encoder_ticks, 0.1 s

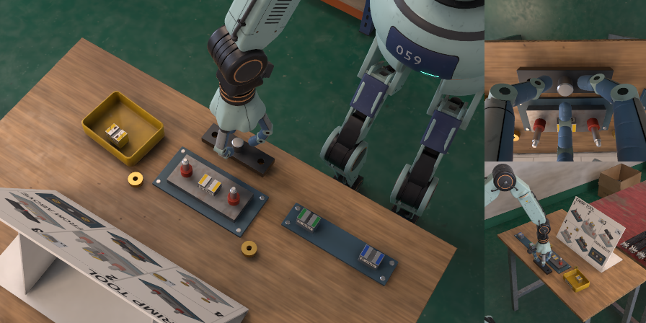R joints 24 39 108 7 27 -89, 412 -197 56, 0 0 -100, 52 86 0, 38, tips 0 -27 147, 23 13 147, -23 14 146. Torso joints 280. Base. Camera 996 180 1191, -42 -26 -87, -54 84 1
2322,2488,3280,2130,2350,1032,38,0,-27,147,23,13,147,-23,14,146,280,0,0,2048

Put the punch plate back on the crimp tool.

2322,2505,3277,2134,2337,1029,38,0,-27,147,24,13,147,-24,13,147,280,0,0,2048
